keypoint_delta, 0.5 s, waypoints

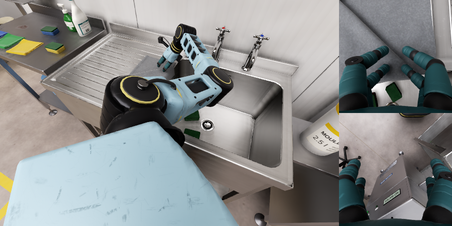R 426 269 -178, 0 100 0, -34 0 94, 112, tips 19 -66 131, 19 66 131, -19 66 131, -19 -66 131. L -32 495 681, -44 86 25, 49 0 87, 21, tips 19 19 131, 19 -18 131, -19 -18 131, -19 19 131. Camera 1437, 0 80 59, 100 0 0

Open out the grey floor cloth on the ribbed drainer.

R500500500t500500500i500500500m500500500r500500500 L499515499502500501501500501t500500500m500499500r500500500
